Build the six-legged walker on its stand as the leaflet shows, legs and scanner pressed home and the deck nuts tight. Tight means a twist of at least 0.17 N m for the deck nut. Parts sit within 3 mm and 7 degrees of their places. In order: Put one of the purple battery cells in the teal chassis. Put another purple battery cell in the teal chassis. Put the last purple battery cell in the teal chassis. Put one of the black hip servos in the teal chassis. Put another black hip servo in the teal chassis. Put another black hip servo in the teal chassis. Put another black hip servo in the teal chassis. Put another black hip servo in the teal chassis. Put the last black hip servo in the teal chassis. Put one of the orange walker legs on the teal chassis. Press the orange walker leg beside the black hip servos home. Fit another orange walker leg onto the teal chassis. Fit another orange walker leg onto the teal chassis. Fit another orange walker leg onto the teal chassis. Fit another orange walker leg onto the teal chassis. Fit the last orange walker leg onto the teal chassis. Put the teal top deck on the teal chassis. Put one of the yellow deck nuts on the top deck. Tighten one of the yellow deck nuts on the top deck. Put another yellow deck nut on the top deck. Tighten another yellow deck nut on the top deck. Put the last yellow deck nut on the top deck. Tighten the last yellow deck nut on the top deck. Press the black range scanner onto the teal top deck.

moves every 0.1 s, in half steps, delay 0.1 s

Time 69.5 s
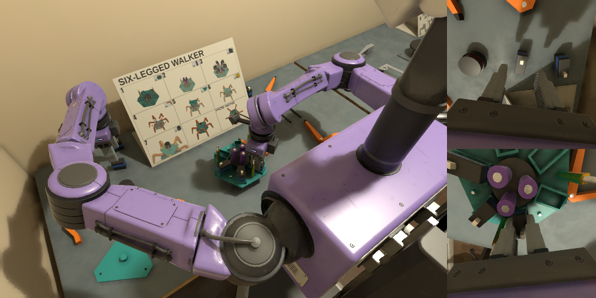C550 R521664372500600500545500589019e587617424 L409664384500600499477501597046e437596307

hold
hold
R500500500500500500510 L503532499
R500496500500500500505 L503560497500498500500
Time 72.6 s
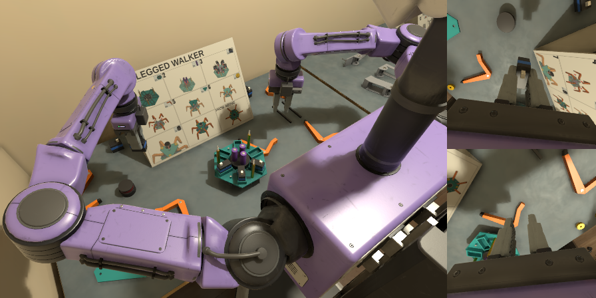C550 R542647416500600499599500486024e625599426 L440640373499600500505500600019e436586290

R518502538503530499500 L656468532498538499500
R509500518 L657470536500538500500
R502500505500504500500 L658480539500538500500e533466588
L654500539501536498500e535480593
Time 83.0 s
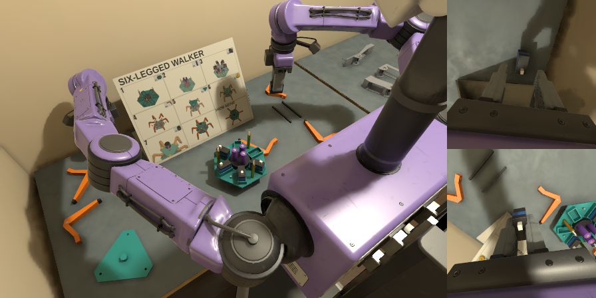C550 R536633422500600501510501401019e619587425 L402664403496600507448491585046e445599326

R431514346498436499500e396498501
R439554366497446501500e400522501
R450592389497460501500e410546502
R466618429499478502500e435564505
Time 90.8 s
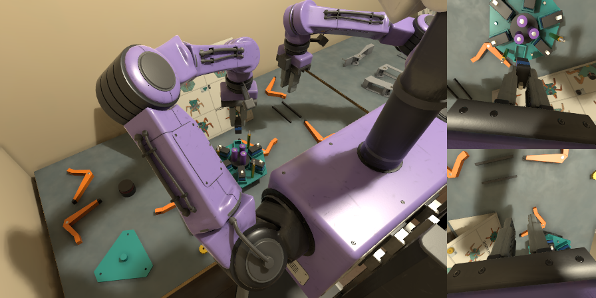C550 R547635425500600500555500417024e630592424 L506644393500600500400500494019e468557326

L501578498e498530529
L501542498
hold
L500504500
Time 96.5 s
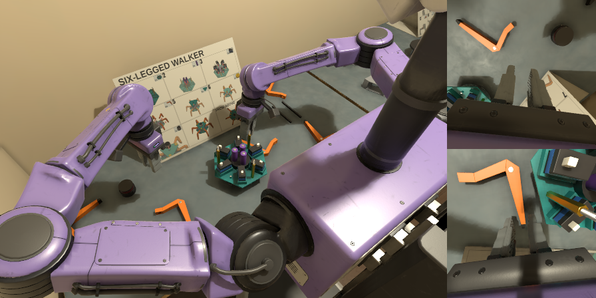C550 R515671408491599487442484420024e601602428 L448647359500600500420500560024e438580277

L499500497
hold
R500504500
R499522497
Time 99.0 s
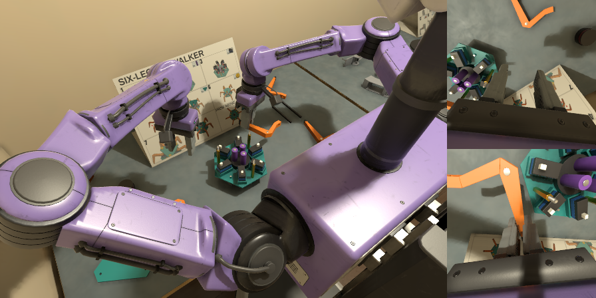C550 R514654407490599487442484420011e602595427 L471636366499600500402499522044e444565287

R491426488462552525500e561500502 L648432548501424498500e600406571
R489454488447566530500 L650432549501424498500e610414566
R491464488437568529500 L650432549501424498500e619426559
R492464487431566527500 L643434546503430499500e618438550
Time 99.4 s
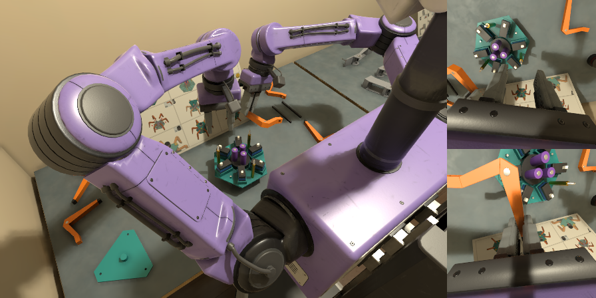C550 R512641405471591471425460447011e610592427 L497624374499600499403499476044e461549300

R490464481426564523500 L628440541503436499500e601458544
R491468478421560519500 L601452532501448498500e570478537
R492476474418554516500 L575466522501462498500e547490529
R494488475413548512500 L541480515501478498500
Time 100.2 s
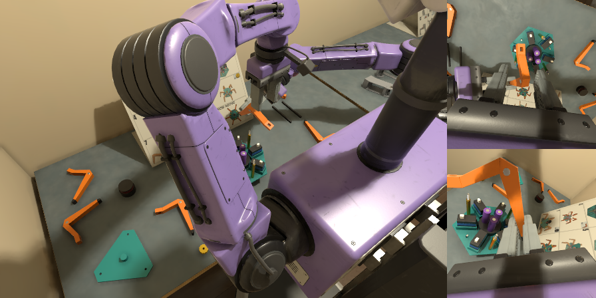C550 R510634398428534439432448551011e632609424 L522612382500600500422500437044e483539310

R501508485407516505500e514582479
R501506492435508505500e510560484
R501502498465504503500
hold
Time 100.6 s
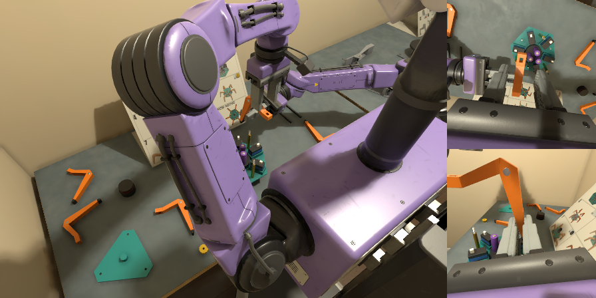C550 R510636396422502437439477575011e635621421 L522612382500600500422500437044e483539310

R499500497
hold
L500504500
L503520503499498502500
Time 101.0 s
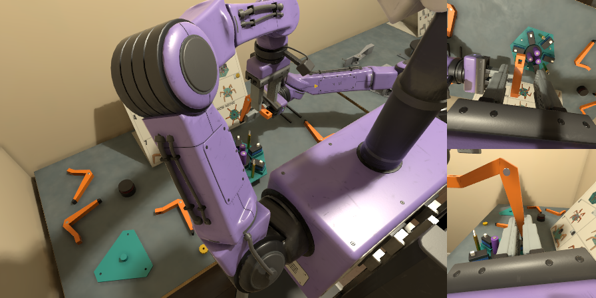C550 R510636395422500437439479576011e635622420 L522612382500600500422500437044e483539310

L504540506499496504500
L504548506
L503544503
L502528501499500502500
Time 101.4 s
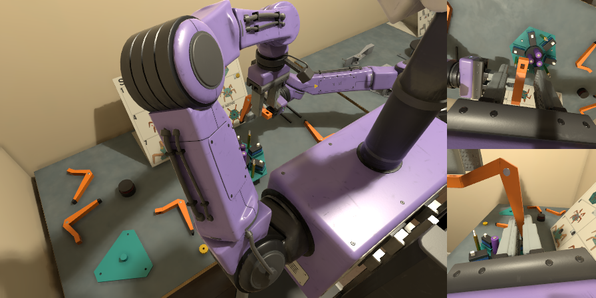C550 R510636395422500437439479576011e635622420 L522619383498600499423498436044e484540313

hold
hold
L500500500500500500463
hold
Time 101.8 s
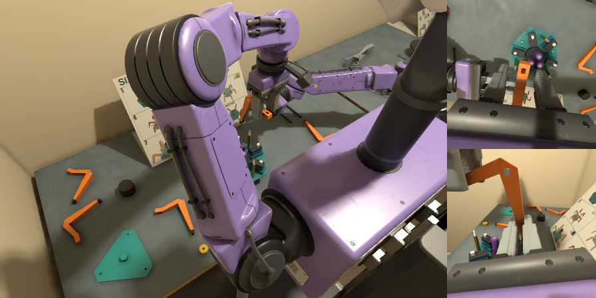C550 R510636395422500437439479576011e635622420 L523621383498600499423497436044e485540314

hold
hold
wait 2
R500500500500500500520
hold
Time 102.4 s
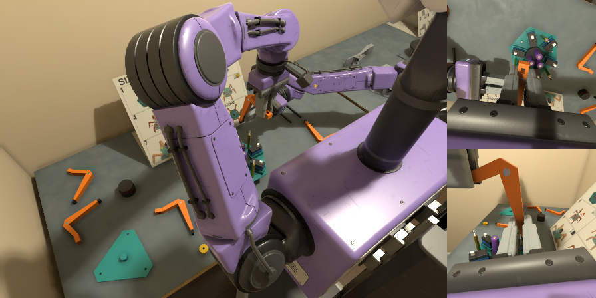C550 R510636395422500437439479576011e635622420 L523621383498600499423497436015e485540314

hold
hold
R513500511500500500512
R537502534
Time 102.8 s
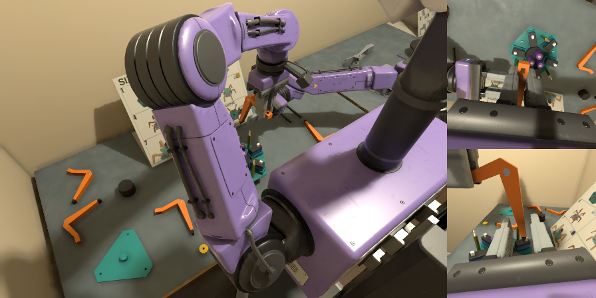C550 R510636395422500437439479576043e635622420 L523621383498600499423497436015e485540314

R559512567510500491500
R570528601528498476500
R567546628546498459500e522450499 L494496506500504500500
R559562644558496449500 L479494518500512500500
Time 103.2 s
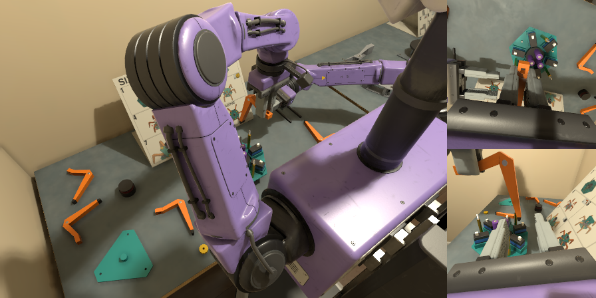C550 R520638408423512437437477574043e641618419 L523621383498600499423497436015e485540314

R549572655565496442500 L460514537501530498500e465526528
R543574660566494439500 L445554555501554496500e443550552
R540574663567492437500 L436596562499572496500e429574568
R541572665565490436500 L438624563501584496500e428590572
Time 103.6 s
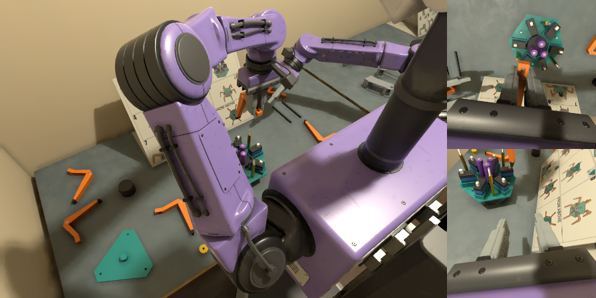C550 R529650433436557448426474562043e638610421 L516626390499600499411498454015e480544318

R543570666565488436500 L449630550503574497500e441588564
R546566665563488435500 L465624534503552499500e460576554
R546560658561488437500 L481604519503526499500
R545554649557488442500 L491578507
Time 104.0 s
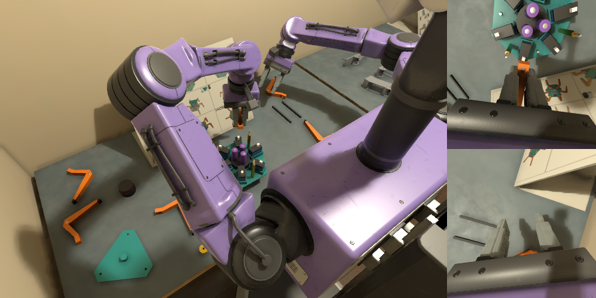C550 R537663462467590472414484548043e624605426 L507647398500600499400500492015e469559330

R538544628548490449500 L497550501
R529532599537492460500
R518518564526494473500 L503508499
R510508533
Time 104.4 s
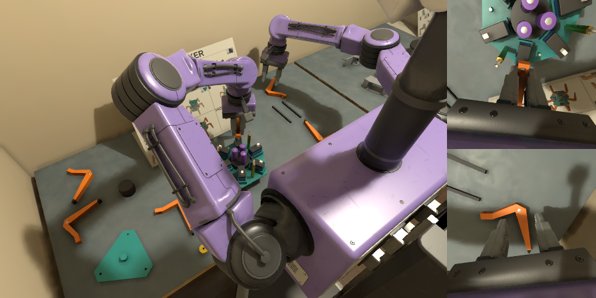C550 R543670483496600495409498541043e607603428 L507656399501600500400501494015e468564334

hold
R501500503503500497500 L500498500
hold
hold
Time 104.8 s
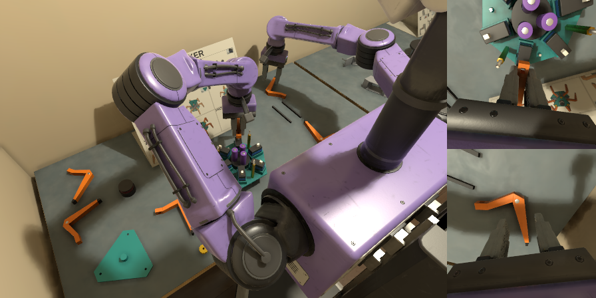C550 R544671485500600500408500540043e604603428 L507656399501600500400501494015e468564334

hold
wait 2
L500500500502502501500
L500502500
L500506500
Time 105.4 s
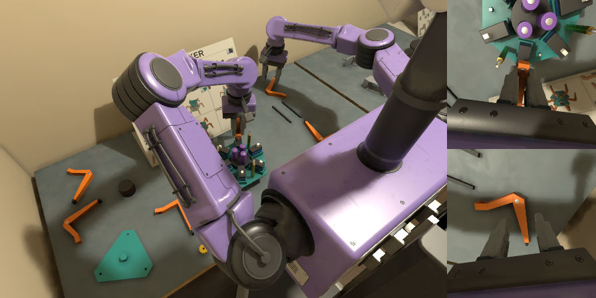C550 R544671485500600500408500540043e603603428 L507656399500600500400500494015e468564334

L500510500
L502514501
L500514500
L501514498
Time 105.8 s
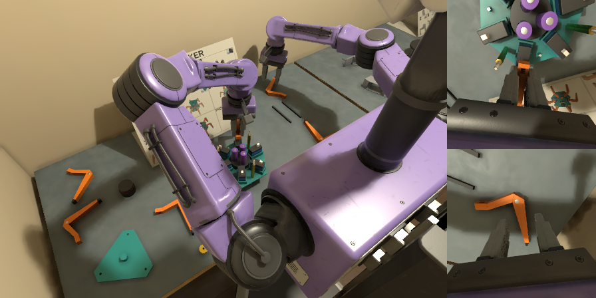C550 R544671485500600500408500540043e603603428 L507657399500600501400500495015e469564334

L501520498500500500500
L501524498
L501530498
L499500502
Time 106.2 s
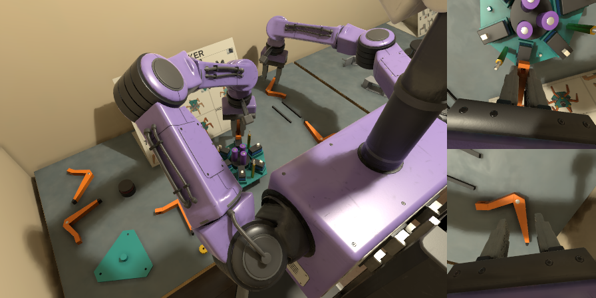C550 R544670485500600500408500540043e603603428 L507658399500600500400500495015e469564335

L500500500
hold
hold
hold
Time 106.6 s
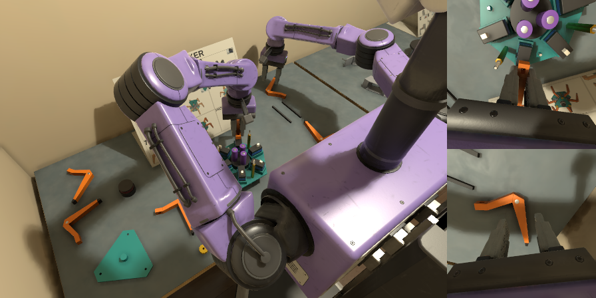C550 R544671485501600500408501540043e603603428 L507658399500600500400500495015e469564335

hold
hold
L501498498
hold
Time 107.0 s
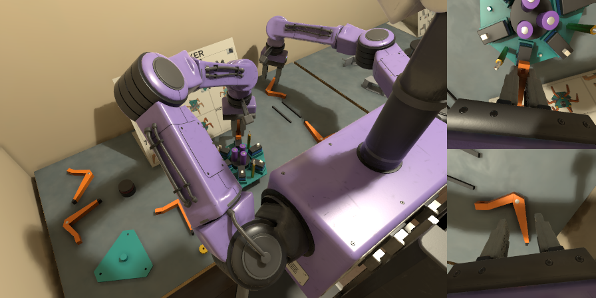C550 R544671485500600500408500540043e603603428 L507658399500600500400500495015e469564335

L501500496
L501506498
L500512500
L500516500499500497500
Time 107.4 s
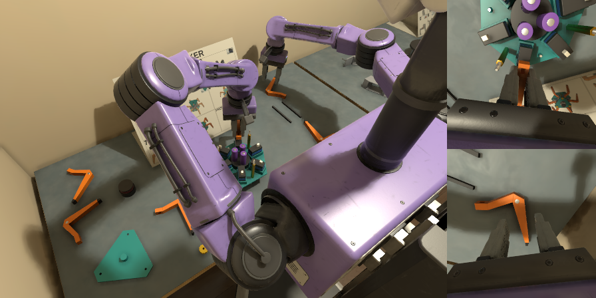C550 R544671485500600500408500540043e603603428 L507658399500600500400500495015e469564334

L500520500
L500526500
L501530498500500500500
L499502502
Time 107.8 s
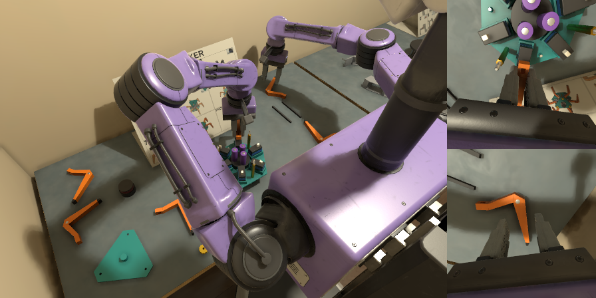C550 R544670485500600500408500540043e603603428 L507658399501600500400501495015e469564335

hold
L499502502
hold
hold
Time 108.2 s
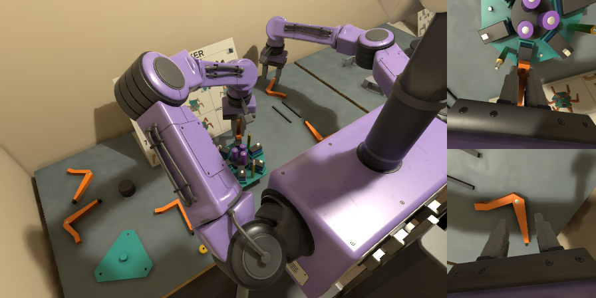C550 R544671485500600500408501540043e603603428 L507657399501600500400501495015e469564335

hold
hold
L501502498
L501504498
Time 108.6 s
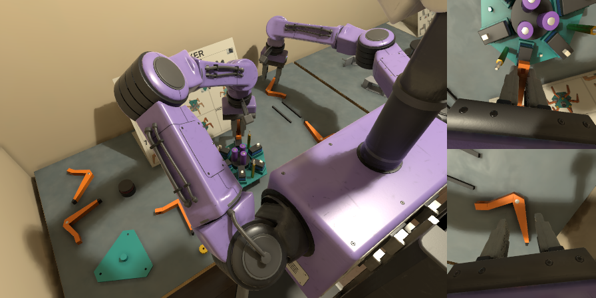C550 R544671485500600500408500540043e603603428 L507657399501600500400501495015e469564335

L501506498
hold
hold
L500506500
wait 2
L502506501
hold
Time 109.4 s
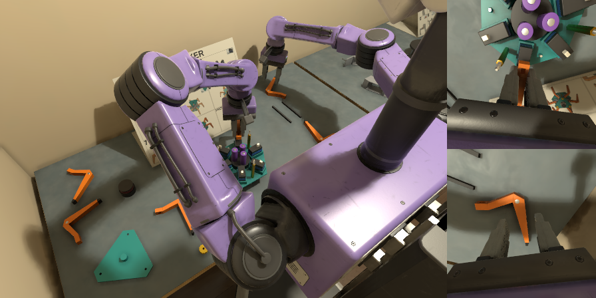C550 R544671485500600500408500540043e603603428 L507658399501600500400501495015e469564334

L501506498
L499506496
L499506497
L498506499
L496506499
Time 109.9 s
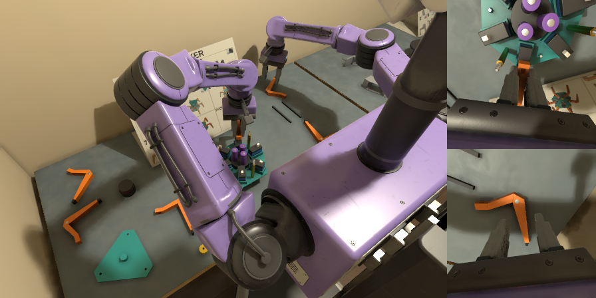C550 R544671485500600500408500540043e603603428 L507658398501600501400501495015e469563334

hold
L497506501
L497506503
hold
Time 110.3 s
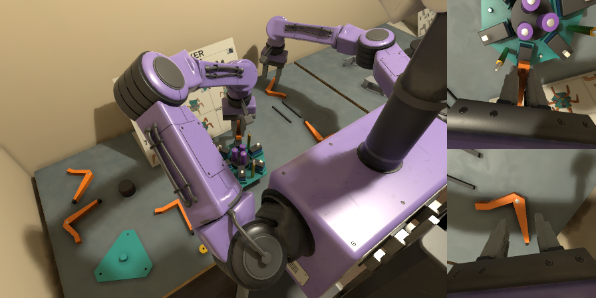C550 R544671485500600500408500540043e603603428 L507658399501600500400501495015e469563334

L499506504
L501508503
L502506501
L503506499
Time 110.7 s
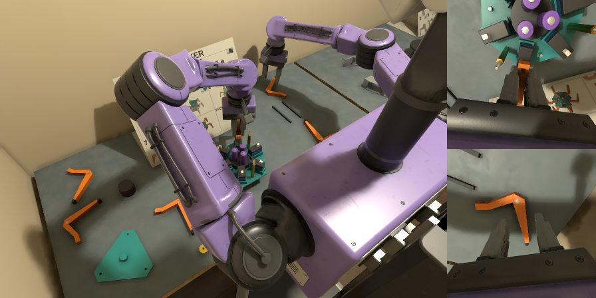C550 R544671485500600500408500540043e603603428 L507657399501600500400501495015e469564335

L503506497
L503506497
L503506497
L503506497
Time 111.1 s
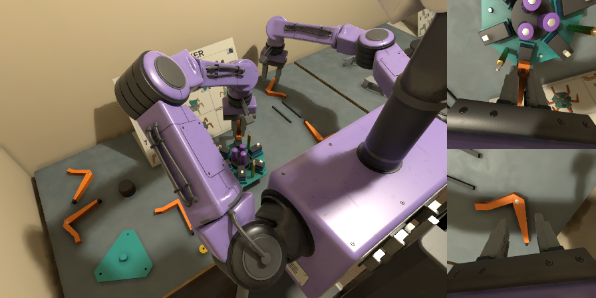C550 R544671485500600500408500540043e603603428 L507658399500600500400500495015e470563335

hold
L502506494
L499506496
L498506495
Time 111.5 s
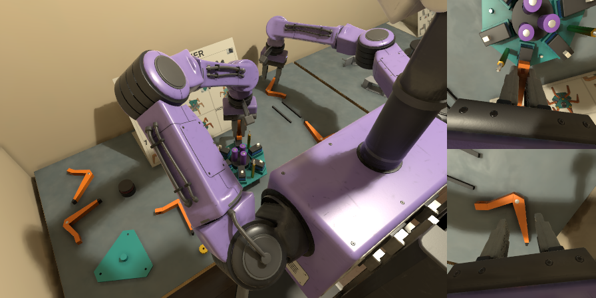C550 R544671485500600500408500540043e603603428 L508658398501600501400501495015e470563334

L495508496
L494506498
L492506497
L492508499
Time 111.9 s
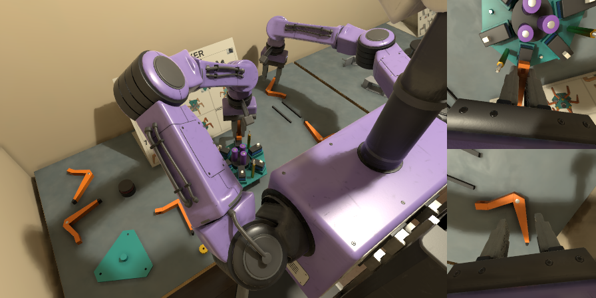C550 R544671485500600500408500540043e603603428 L507657398501600501400501495015e469563334

L491508501
L490508503
L492506504
L496508505
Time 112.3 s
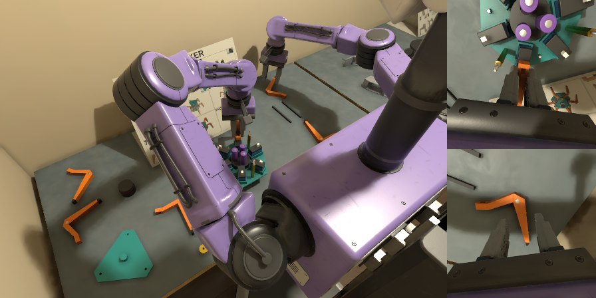C550 R544671485500600500408500540043e603603428 L506658398501600500400501495015e469563334

L498506506
L499506508
L502506507
hold
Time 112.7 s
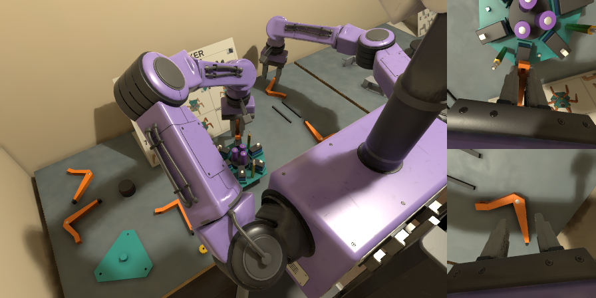C550 R544671485500600500408500540043e603603428 L506658399501600500400501495015e469564334

L505506504
L505506504
L508506503
hold
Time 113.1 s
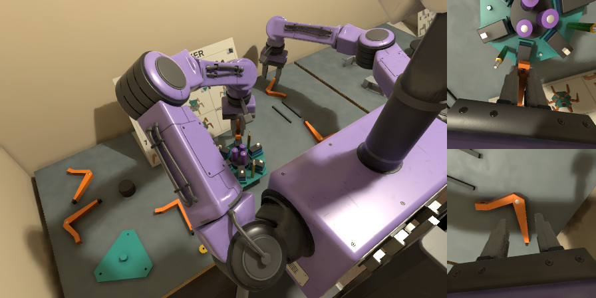C550 R544670485500600500408500540043e603603428 L507658399501600500400501495015e470564335

L506506500
hold
L506504500
L505504498
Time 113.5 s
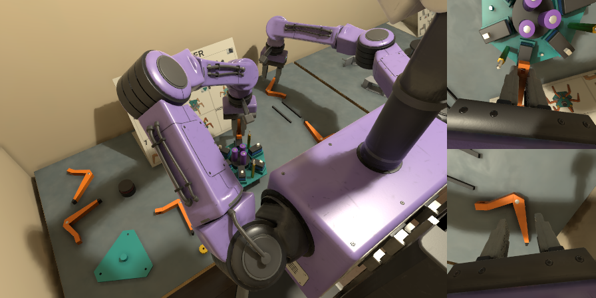C550 R544671485500600500408500540043e603603428 L508658399501600500400501495015e470563335

L501502498
L500502500
L500504500
L500508500
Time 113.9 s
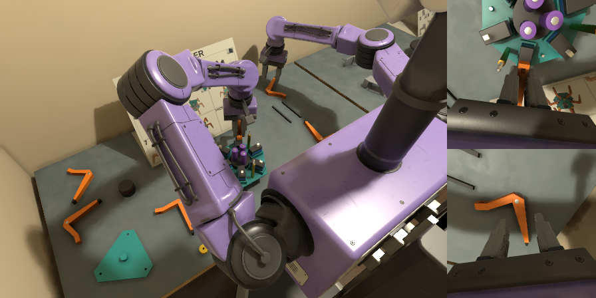C550 R544671485500600500408500540043e603603428 L508658399501600500400501495015e470563335

L500512500
L502514501
L502514501500500500500
L503514499
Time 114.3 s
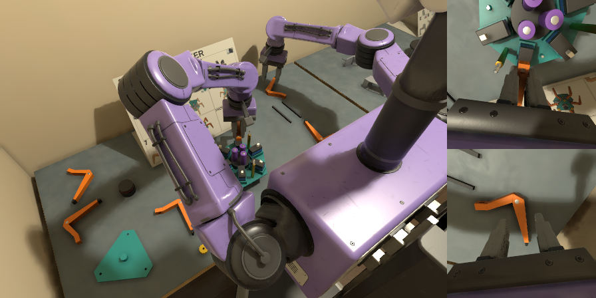C550 R544671485501600500408500540043e603603428 L507660399500600500400500495015e471564336

L503516499
L500518500499500502500
hold
L498520499497502501500
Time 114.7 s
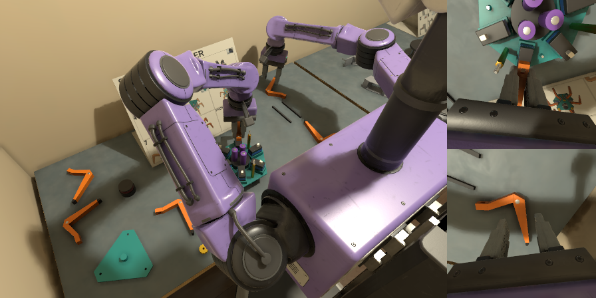C550 R544670485500600500408500540043e603603428 L507660399499600500400499495015e471564336

L498522499
hold
L499524497
L499502504500500500500
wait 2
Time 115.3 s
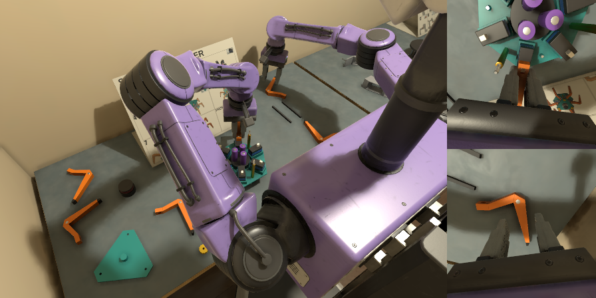C550 R544670485500600500408500540043e603603428 L507660399499600500400499495015e471564336

hold
hold
L499500502500500500500
hold
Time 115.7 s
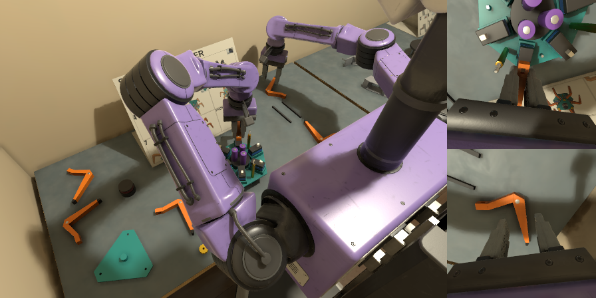C550 R544670485500600500408500540043e603603428 L507660399499600500400499495015e471564336

hold
hold
hold
L500500500
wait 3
L500500500500500500510
L500500500500500500506
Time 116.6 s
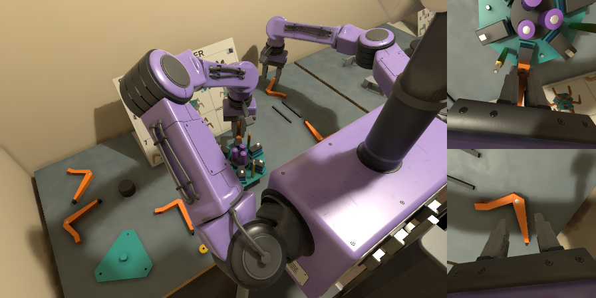C550 R544671485500600500408500540043e603603428 L507660399500600500400500495015e471564336

hold
hold
hold
L500496500
L499494502
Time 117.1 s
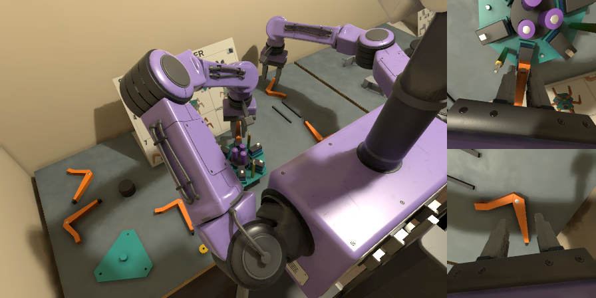C550 R544671485500600500408500540043e603603428 L507660399500600500400500495021e471564336

L499494502
hold
hold
L500500500502500501485
